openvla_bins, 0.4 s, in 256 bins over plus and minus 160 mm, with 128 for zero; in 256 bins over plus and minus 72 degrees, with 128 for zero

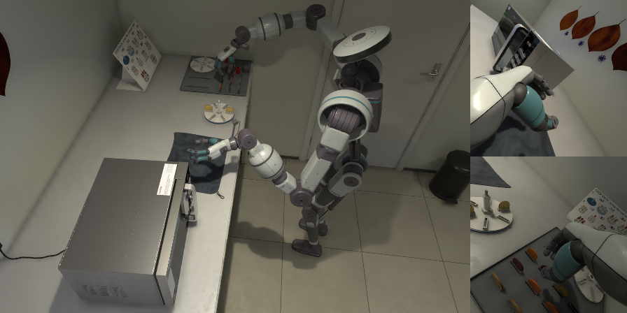R -63 -542 2307, -1 69 73, -96 20 -20, 30, tips 21 33 154, 34 83 154, 9 83 154. L -191 -43 1737, -90 -10 42, 37 -67 64, 56, tips 21 -20 153, 34 -96 154, 9 -96 154. Base. Camera 1439, 2 -68 -73

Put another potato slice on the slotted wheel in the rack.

123 88 166 128 147 149 64 128 128 128 128 128 128 128 128 128 128 128 128 128 128 128 120 128 128 128 128 128 128 128 128 128 128 128 128
